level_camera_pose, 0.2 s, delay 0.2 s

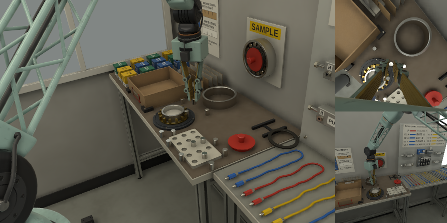R 48 566 1104, 0 100 1, 89 0 -46, 16. Camera 646, -5 50 87, 99 11 0
R512642526500600501589500454016

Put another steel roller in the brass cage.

R501638523500600500589500454009
